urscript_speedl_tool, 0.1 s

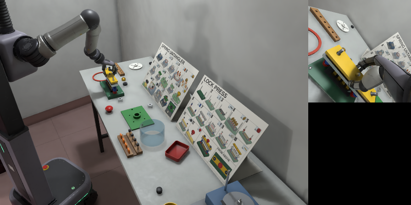R -281 774 1439, 1 100 -3, 90 0 44, 35, tips 13 14 104, 20 62 106, 5 61 105, -9 36 47. Base. Camera 887, -1 57 82, 100 2 0

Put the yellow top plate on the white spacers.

speedl(in_tool([0.001, -0.002, 0.008, 0.00, 0.00, 0.00]), a=5)
rq_move(189)
set_thumb([0.009, -0.160, 0.035])
set_index([0.007, 0.079, 0.019])
set_middle([0.007, 0.068, 0.021])
set_ring([0.000, 0.000, 0.000])
set_base([0.000, 0.000, 0.00])
